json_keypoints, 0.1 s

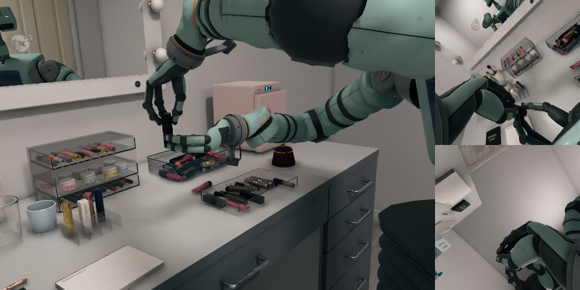R 566 -179 211, 100 0 6, 0 100 4, 13, tips 12 25 104, 19 49 105, 3 52 106. L 569 -182 255, 1 -4 -100, -87 50 -3, 10, tips 13 -28 104, 18 -47 105, 3 -52 105. Camera 506 477 365, -4 -97 -24, -100 5 -4
{"right": {"points": [446.6, -179.0, 203.8, 566.4, -195.4, 210.4, 566.4, -162.9, 211.7], "thumb": [11.9, 25.1, 104.1], "index": [18.5, 49.1, 105.4], "middle": [3.4, 51.6, 105.6]}, "left": {"points": [568.5, -176.7, 374.6, 556.6, -174.7, 254.3, 582.3, -189.4, 255.1], "thumb": [13.1, -27.6, 103.7], "index": [18.4, -47.3, 104.7], "middle": [2.9, -52.3, 105.1]}}

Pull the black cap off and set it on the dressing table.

{"right": {"points": [446.5, -179.0, 203.3, 566.3, -189.2, 210.2, 566.3, -169.2, 211.0], "thumb": [17.5, 58.2, 88.0], "index": [16.2, 24.8, 92.1], "middle": [3.9, 40.6, 100.6]}, "left": {"points": [568.7, -176.1, 378.5, 560.9, -176.5, 258.4, 578.3, -186.4, 258.9], "thumb": [14.1, -42.5, 98.8], "index": [17.5, -38.8, 100.9], "middle": [3.9, -45.7, 102.0]}}
